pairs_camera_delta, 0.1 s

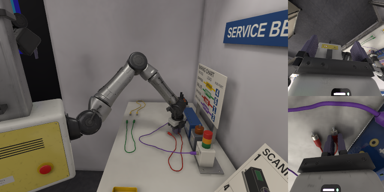R 197 209 954, 6 85 53, 84 -33 44, 13. L -638 -209 840, 0 94 34, 88 -16 45, 94. Base. Camera 1401, 0 -94 -34

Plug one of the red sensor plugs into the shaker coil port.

R: position x=+0 y=-5 z=-2 rotation rx=+0.0 ry=+0.1 rz=+0.0 grip=-13 | L: position x=+0 y=+0 z=+0 | base forward=+0 left=+0 turn_left=+0.0
